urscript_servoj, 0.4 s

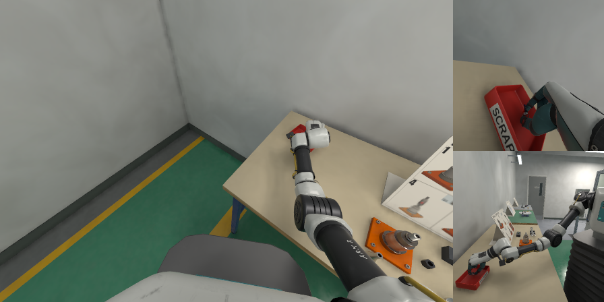R joints 40 4 50 -20 -32 13, 713 -321 34, 34 -25 -91, 93 -8 37, 5, tips 15 31 124, 16 58 126, 7 45 63, -10 43 56, -22 41 51. Torso joints 391. Base. Camera 76 7 628, 62 9 -78, 14 -99 0
servoj([0.6977, 0.0696, 0.8759, -0.3504, -0.5649, 0.2288])
rq_move(241)
set_thumb([0.015, 0.031, 0.124])
set_index([0.016, 0.058, 0.126])
set_middle([0.007, 0.045, 0.063])
set_ring([-0.010, 0.043, 0.056])
set_little([-0.022, 0.041, 0.051])
set_torso([0.391])
set_base([0.000, 0.000, 0.0000])

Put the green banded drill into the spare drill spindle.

rq_move(221)
set_thumb([0.015, 0.028, 0.124])
set_index([0.015, 0.066, 0.125])
set_middle([0.007, 0.044, 0.071])
set_ring([-0.010, 0.041, 0.063])
set_little([-0.021, 0.039, 0.057])
set_base([0.000, 0.000, 0.0005])
